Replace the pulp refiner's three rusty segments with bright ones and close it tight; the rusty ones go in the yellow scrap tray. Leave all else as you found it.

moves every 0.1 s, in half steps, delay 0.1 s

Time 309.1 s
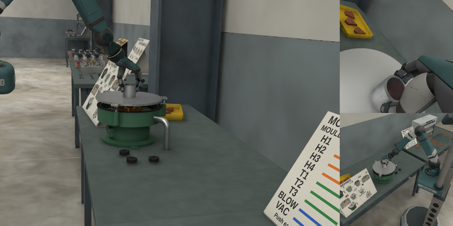C514 R461567637500600506589497546042t516519624i525577626m506575626e392444589

R494500500
R495498498
R500496496
R503496497502500499500
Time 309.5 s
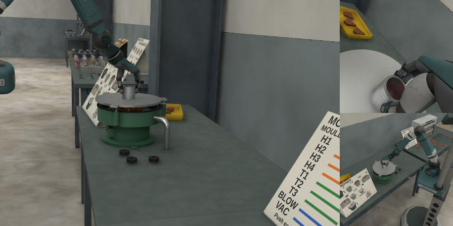C514 R461568637501600508589496546042t516519624i525577626m506574626e393445589

R506496500
R504496505
R500498506
R496496506
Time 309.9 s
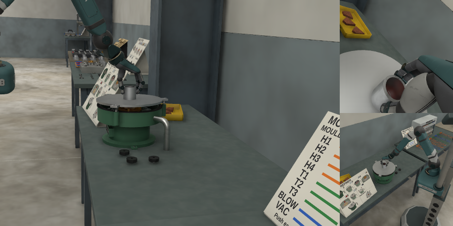C514 R462569637501600508589496546042t516519624i524577626m506574626e394445590

R492494501
R490494497
R492494497
R497496497
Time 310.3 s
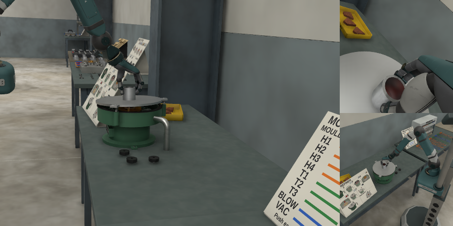C514 R461569637501600508589495546042t516519624i524577626m506574626e394446590

R500498500
R499502503
R499504503
R499504503t503545482i497474492m499479492
